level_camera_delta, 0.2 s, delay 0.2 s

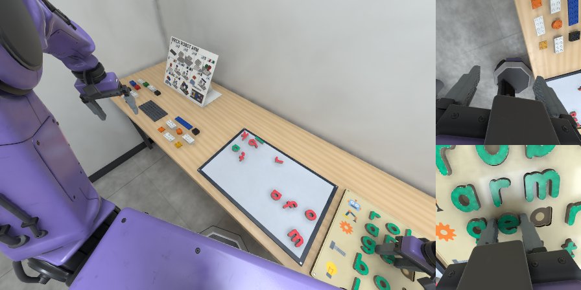R 551 587 -15, 0 100 0, 74 0 -67, 41. L -337 335 382, 0 100 0, 96 0 29, 94. Base. Camera 604, 0 81 59, 100 0 0

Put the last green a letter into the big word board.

R497482502500499500500 L500500500 B500500500
